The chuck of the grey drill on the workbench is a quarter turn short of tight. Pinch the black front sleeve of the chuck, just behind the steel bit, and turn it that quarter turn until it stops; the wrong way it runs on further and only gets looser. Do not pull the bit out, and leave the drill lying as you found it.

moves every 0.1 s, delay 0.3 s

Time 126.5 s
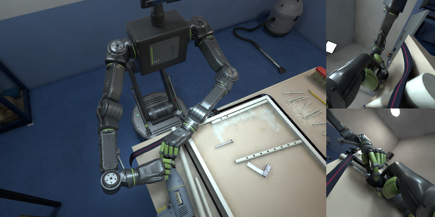C558 R503691300561577518574436522018t515524624i515570625m506545563r490542556l478542551e441674355 L503689306479564426575559530019t512477624i516431625m506455563r490458556l478458551e576682408

Rt500501500i500499500r500499500 Lt499500500i500501500l500501501
Rt500498500i500502500r500499500 L499500502t500502500i500498500
Rt500497500i500504500 Lt500504500i500496500
Rt500490499i500510500m500499503r500499502l500499501 Lt502510500i500489500m500501503r500501502l501500501
Rt500491500i500510500m500499507r500499504l501497503 Lt503511500i499488500m500500506r500501504l501501504
Rt500494500i500505500m500498507l500499504 Lt503507500i499494500m500500506l501501503
Rt500500501i500499500m500499507r500500506l500499503 Lt502501500m500500506r500501506l501502505
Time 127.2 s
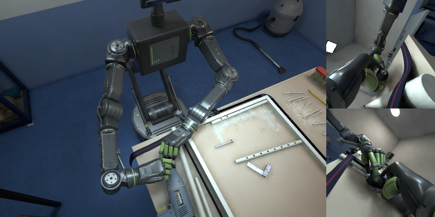C558 R503690300562577518573436522024t515520624i515573625m506545563r490541556l478542551e441674355 L502689306479565427575559530025t511481624i516428625m506455563r490458556l478459551e576683408

Rm500500505r500500505l500501504 L501498502499502498500t501498500m500501505l500501504
Rt500502500r500500504l501499504 L501498502499505494500t501497500m500501504r500500504l500501504
Rm500501502r500500502l501499504 L499498502499504486500r500500502
Rr500500502 L497498502501501477500r500500502
L496498502501499472500m500500501l501500501
